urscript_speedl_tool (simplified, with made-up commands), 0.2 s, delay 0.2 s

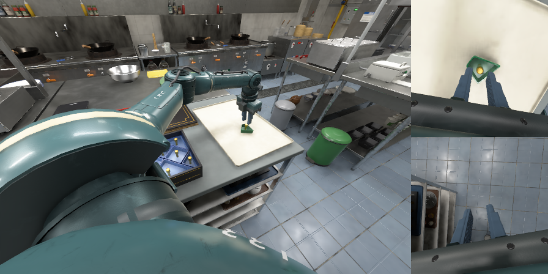R 479 286 41, 32 91 27, 64 0 -77, 25. L 204 414 587, 13 99 7, 53 0 -85, 25. Base. Head 50 42. Camera 1304, 0 67 74, 100 0 0

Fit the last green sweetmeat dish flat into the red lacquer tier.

right: speedl(in_tool([0.000, 0.000, 0.000, 0.00, 0.00, 0.00]), a=5)
right: rq_move(196)
left: speedl(in_tool([-0.003, -0.001, 0.022, 0.03, 0.01, 0.00]), a=5)
left: rq_move(254)
set_base([0.000, 0.000, 0.00])
set_head([0.00, 0.00])
